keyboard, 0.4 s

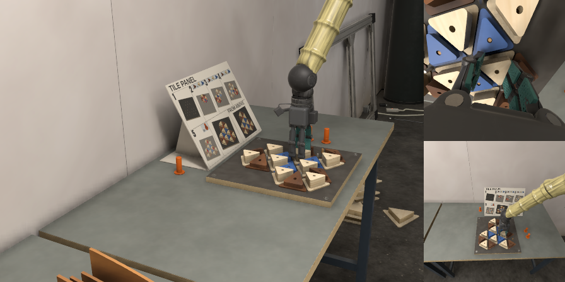R 267 569 1422, 1 100 -1, 48 1 88, 47. Base. Camera 625, -1 35 94, 100 3 0

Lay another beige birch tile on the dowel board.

> r1 s1 z15
